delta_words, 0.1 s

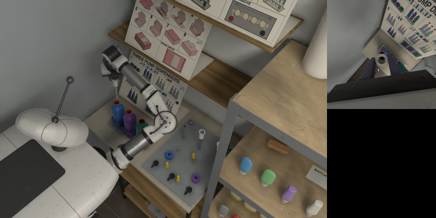R -243 1051 1051, -10 94 34, 98 3 21, 33. Base. Camera 1423, 0 78 63, 100 1 0

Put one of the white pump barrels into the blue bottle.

R left 16 down 17 away 7 tipnear 2 cw 7 tipright 2 close 33 B500500500
